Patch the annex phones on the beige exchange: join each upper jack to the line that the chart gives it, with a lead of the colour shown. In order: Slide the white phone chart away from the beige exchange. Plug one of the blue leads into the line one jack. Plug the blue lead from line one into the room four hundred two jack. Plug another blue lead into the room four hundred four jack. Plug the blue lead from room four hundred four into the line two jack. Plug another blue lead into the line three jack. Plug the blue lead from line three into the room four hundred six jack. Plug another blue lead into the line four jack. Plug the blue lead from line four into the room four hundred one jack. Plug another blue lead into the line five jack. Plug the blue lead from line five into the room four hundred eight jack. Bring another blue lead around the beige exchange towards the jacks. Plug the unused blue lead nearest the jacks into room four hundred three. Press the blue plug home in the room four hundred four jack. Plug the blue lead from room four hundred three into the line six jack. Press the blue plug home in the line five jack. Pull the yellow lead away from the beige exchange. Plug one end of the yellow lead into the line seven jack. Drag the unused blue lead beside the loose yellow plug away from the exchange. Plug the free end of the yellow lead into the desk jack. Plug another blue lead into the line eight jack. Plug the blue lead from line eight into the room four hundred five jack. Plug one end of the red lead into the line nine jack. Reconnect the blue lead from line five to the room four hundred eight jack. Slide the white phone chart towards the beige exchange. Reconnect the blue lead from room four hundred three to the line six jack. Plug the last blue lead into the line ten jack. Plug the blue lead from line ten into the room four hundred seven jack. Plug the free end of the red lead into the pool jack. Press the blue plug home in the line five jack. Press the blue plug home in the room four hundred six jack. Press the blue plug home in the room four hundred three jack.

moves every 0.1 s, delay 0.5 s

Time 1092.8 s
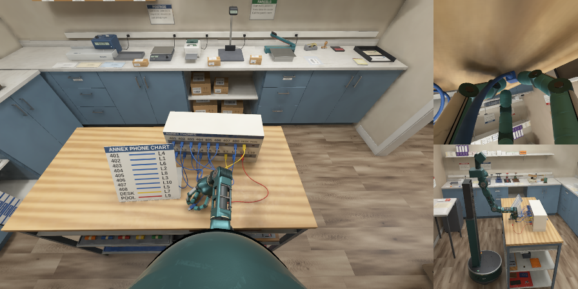C551 R472704326439567458500446416019t500492652i525514652m486508653e504648270 E500550

Ri489494500
Ri487493498
Ri484491494
hold
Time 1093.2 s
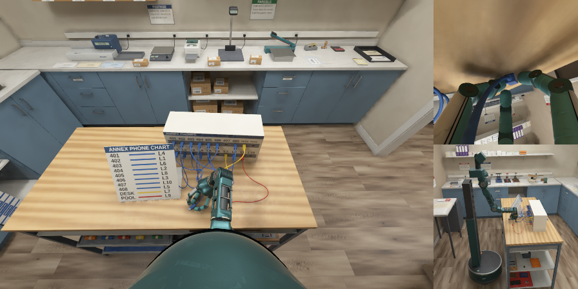C551 R472705325439567458499446416019t500492652i525514652m486508653e504648270 E500550

Rt500503498
Rt500506497
Rt500508496
Rt500510496
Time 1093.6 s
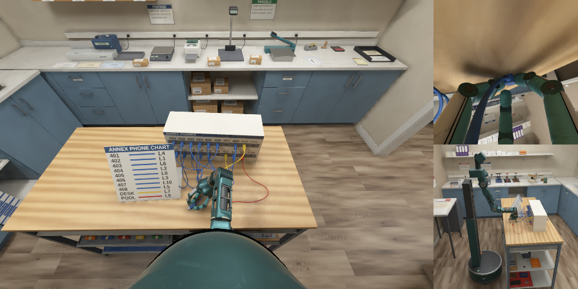C551 R472705325439567458499446416015t500490653i519511654m486508653e504648270 E500550

hold
hold
hold
R501497499501503500500
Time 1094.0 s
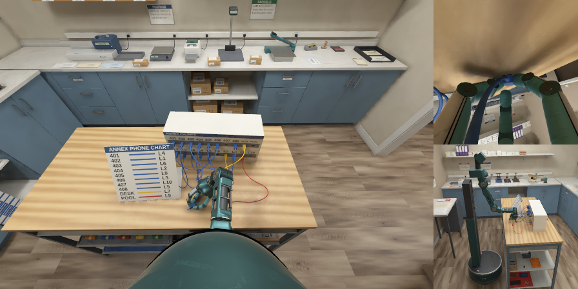C551 R472705325439567458499446416014t500489653i517510654m486508653e504648270 E500550

R502493497502507501500
R505489495502511502500
R506487494502514502500
R507487495502516501500
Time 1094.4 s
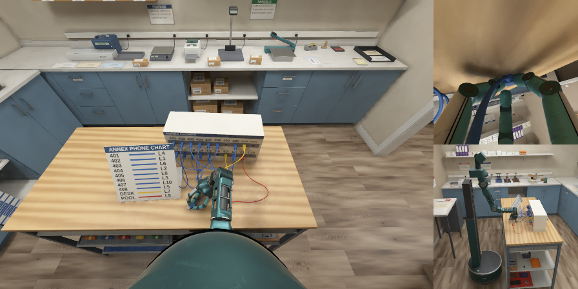C551 R472705325439567458499446416014t500491653i518510655m486508653e504648269 E500550

R508488497501516500500
R507489499500516500500
R506490500500516501500
R506491500500516500500
